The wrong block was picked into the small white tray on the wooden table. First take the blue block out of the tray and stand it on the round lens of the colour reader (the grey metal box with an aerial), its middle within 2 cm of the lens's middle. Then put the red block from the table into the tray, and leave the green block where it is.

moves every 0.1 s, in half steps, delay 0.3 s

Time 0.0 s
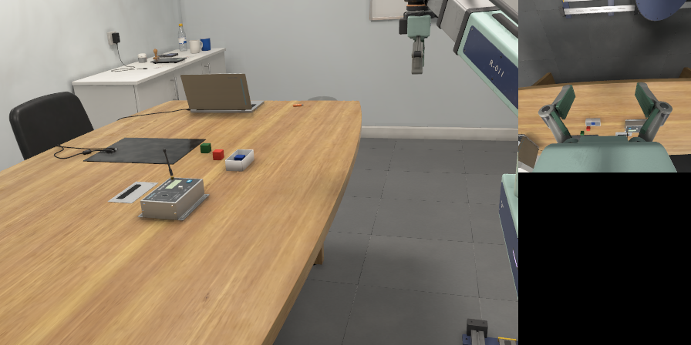C520 R592558584500600500468500405096e597511562

hold
B500495500
B500484500
B500468500
B500454500
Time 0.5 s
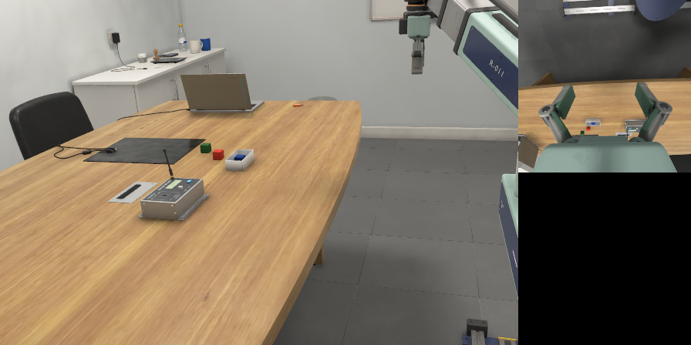C520 R592558584500600500468500405096e597511562

B500445500
B500443500
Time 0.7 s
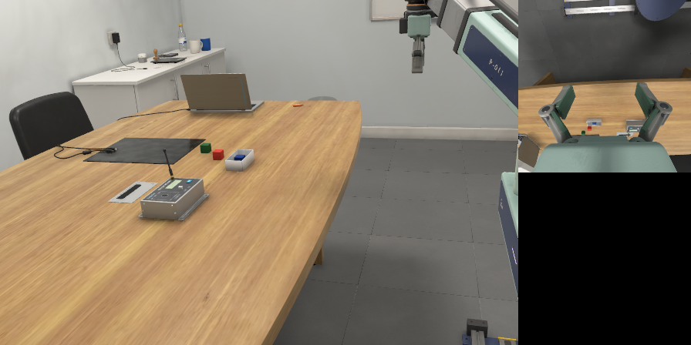C520 R593558588500600500468500405096e598511565

B500445500
B500453500
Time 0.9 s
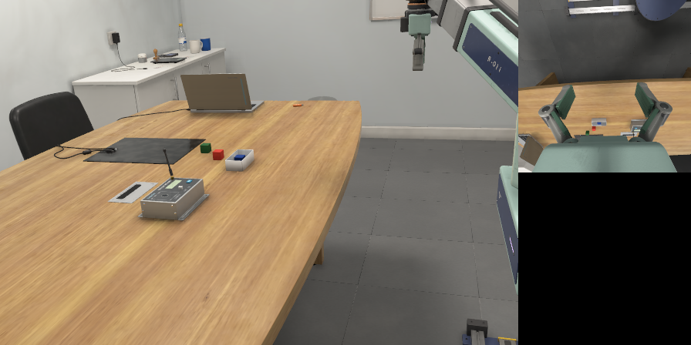C520 R597558598500600500468500405096e601511574

B500466500
B500482500
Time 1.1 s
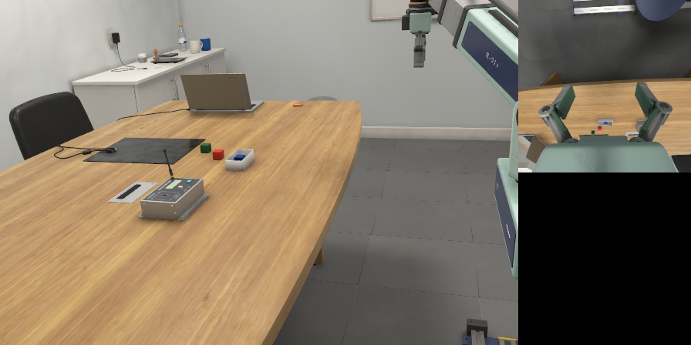C520 R601558610500600500468500405096e605511585

hold
hold
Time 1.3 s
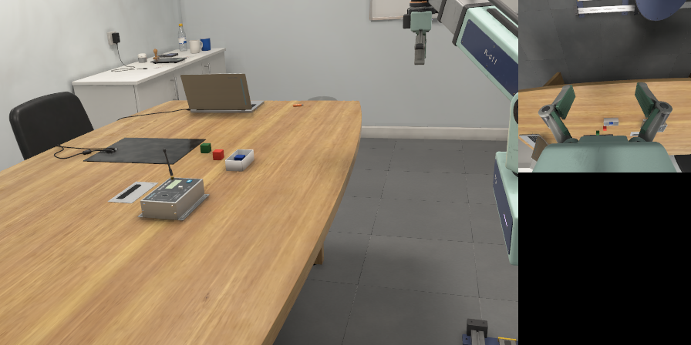C520 R604558620500600500468500405096e608511596

hold
hold
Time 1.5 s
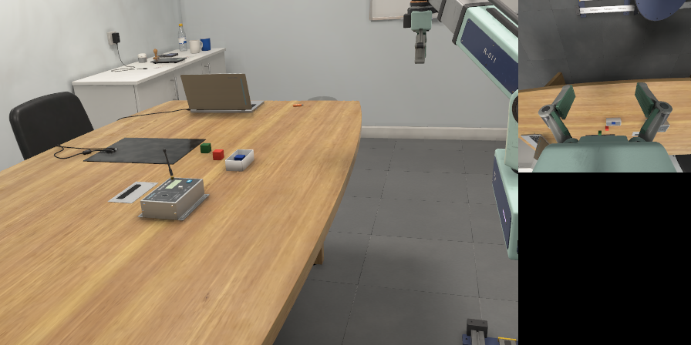C520 R605558623500600500468500405096e610511600

hold
hold
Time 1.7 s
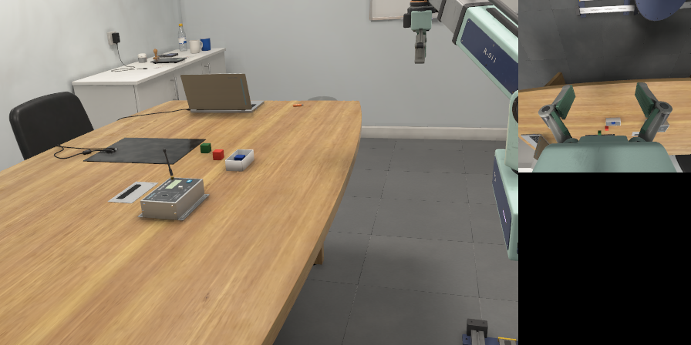C520 R605558622500600500468500405096e610511600

R479508504
R455518511500500500492
R421528518
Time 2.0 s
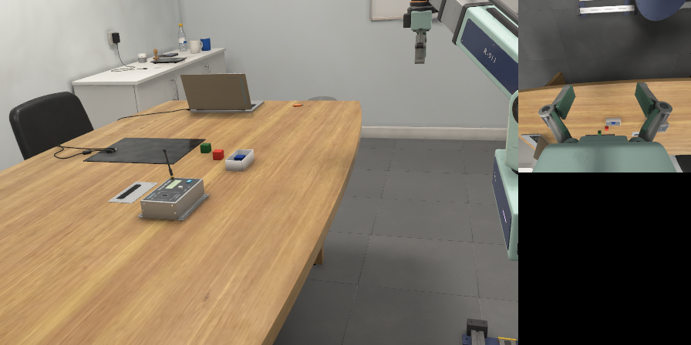C520 R605558622500600500468500405096e609511600

R399536524500500500487
R385540525
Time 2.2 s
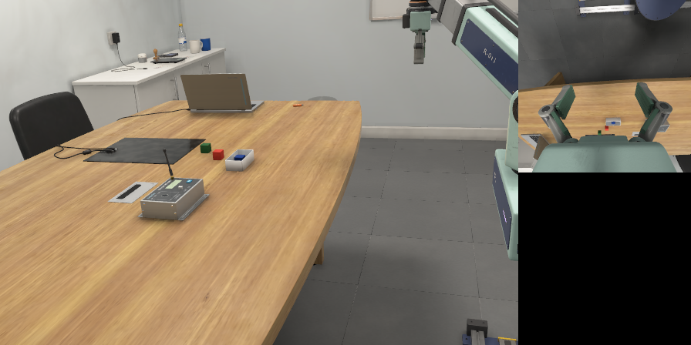C520 R603559622500600500468500405096e609512600

R379540528500500500495
R376540529
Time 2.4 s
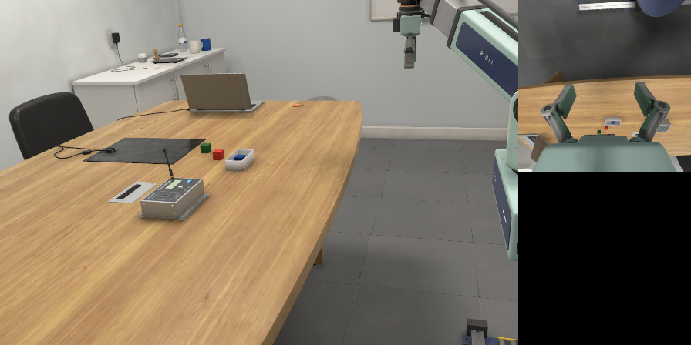C520 R596561624500600500468500405086e604513602

R375542531501500503495
R379544531
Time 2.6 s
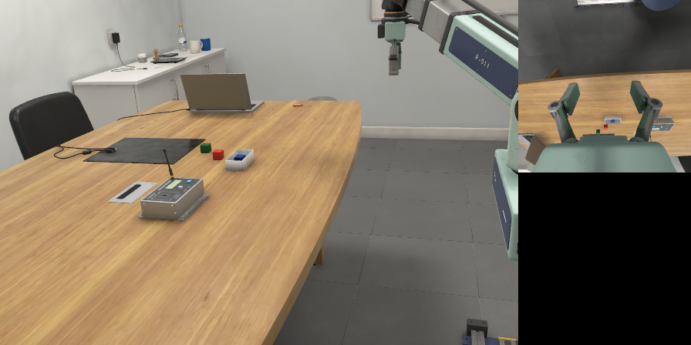C520 R586565626500600500468500405080e595516604

R383544533501502503494
R384546531500502500500
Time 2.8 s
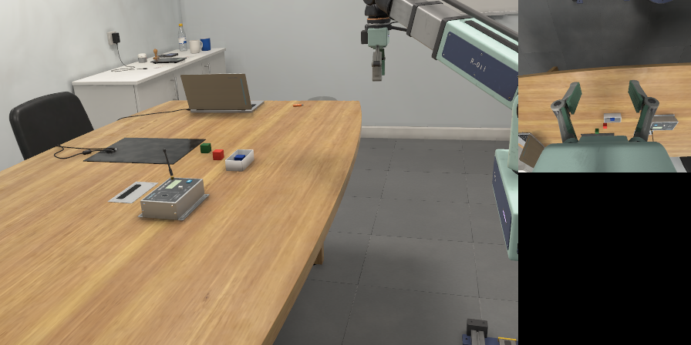C520 R575568629501600500468500405075e586519607

R380546529500500500495
R379548528
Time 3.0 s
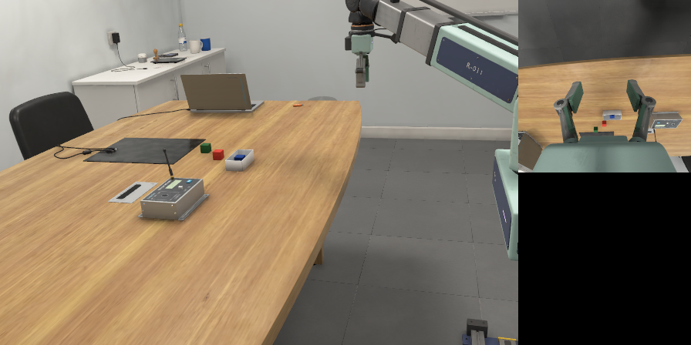C520 R564572632500600500468500405070e577522610

R377550527501500503495
R376550529
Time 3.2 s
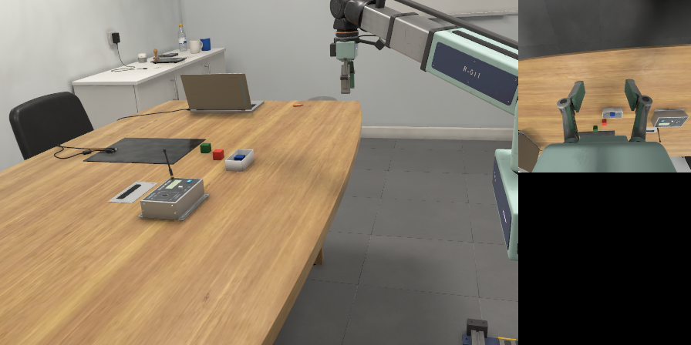C520 R556575634500600500467500406067e568525613

R376552529
R378552530500500500500
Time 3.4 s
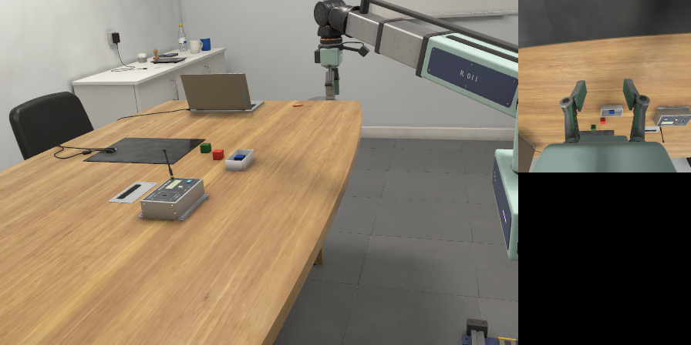C520 R543581637500600500468500405059e558528616

R379554528
R379552528
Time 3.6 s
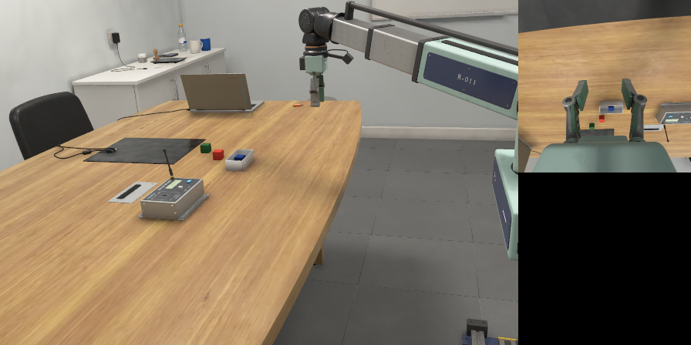C520 R532585639500600500467500405057e548532618

R378554525
R378554525
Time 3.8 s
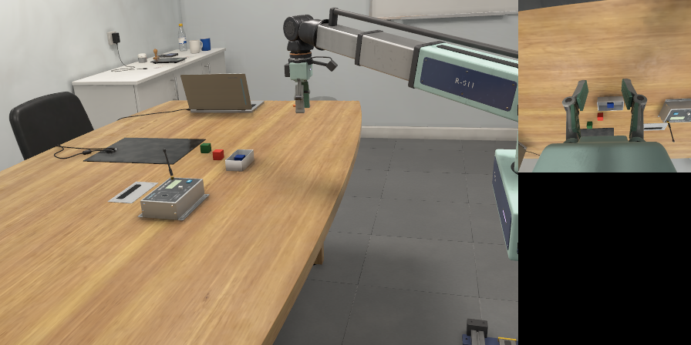C520 R521590642500600500467500406057e538536622

R380556526
R381560527
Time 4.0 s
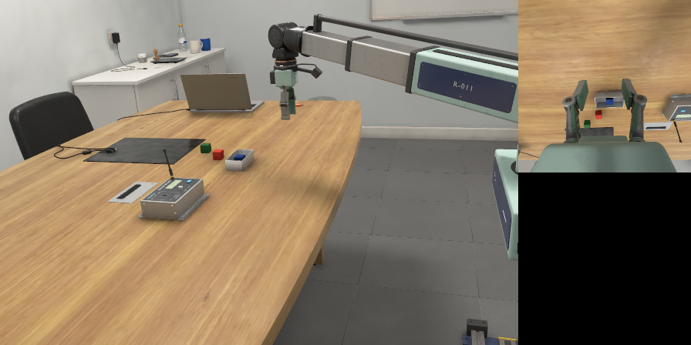C520 R510594644500600500467500406057e528540625

R386564528
R397564525
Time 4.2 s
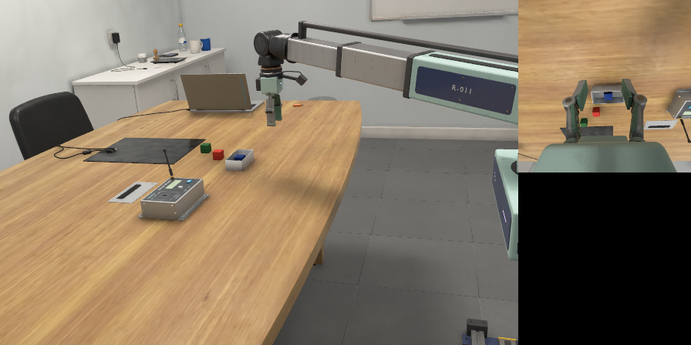C520 R500599646500600500467500406057e518544627

R412562522
R438552516
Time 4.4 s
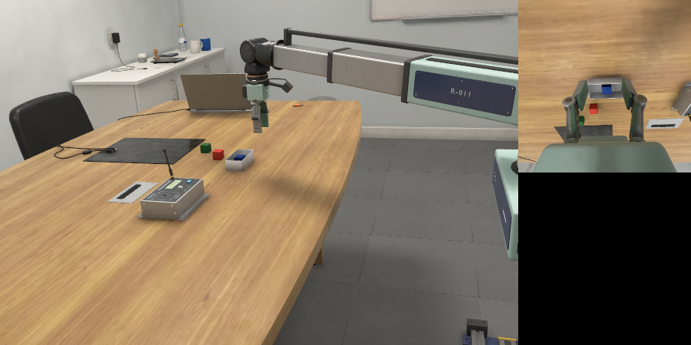C520 R489605649500600500467500406057e508548630

R461542508
R482526504
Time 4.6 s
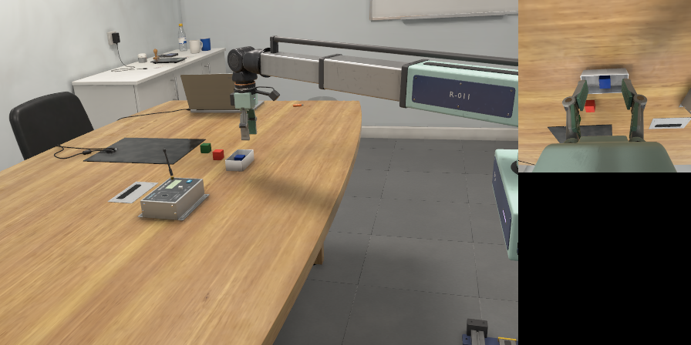C520 R480611651500600500467500406057e499553633

hold
hold
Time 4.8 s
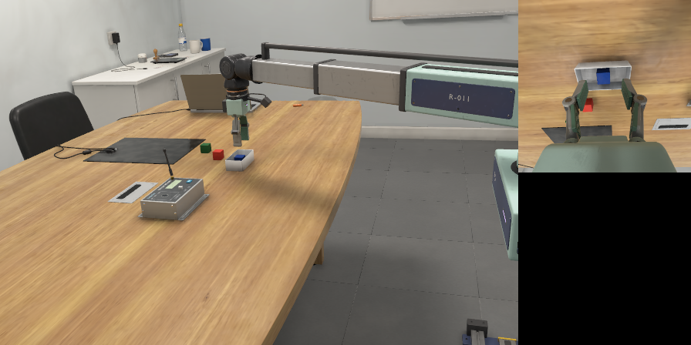C520 R475615652500600500467500405057e493558635

R500500500500502500500
hold
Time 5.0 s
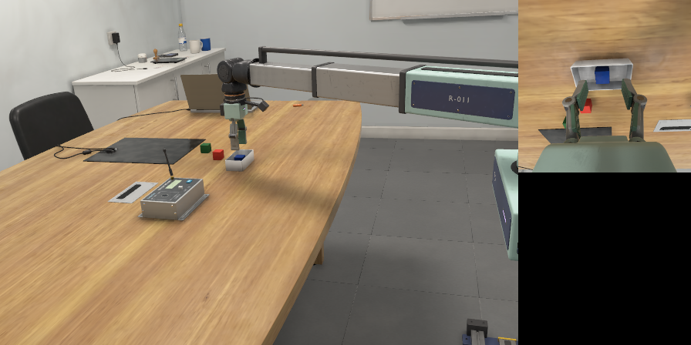C520 R473617652500600500467500405057e491560635

hold
R500520504500498500500
R498540508
